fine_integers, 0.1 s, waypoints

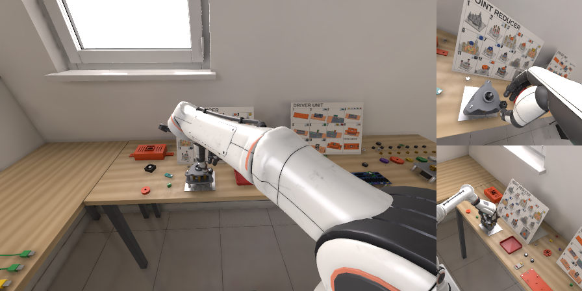R 552 166 141, 0 1 -100, 86 -51 0, 34, tips 21 39 177, 34 94 178, 9 94 178, -14 57 94, -30 55 85. Base. Camera 29 153 586, 83 -4 -56, -5 -100 0
55198,16647,14083,-27204,-15575,-85,3378,2126,3896,17659,3384,9413,17809,913,9394,17805,-1384,5728,9360,-2989,5535,8470,0,0,0

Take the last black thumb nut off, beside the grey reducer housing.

55192,16612,11729,-27115,-15745,-67,3355,2137,3864,17603,3326,9365,17772,928,9388,17740,-1391,5744,9207,-2945,5539,8489,-7,9,0
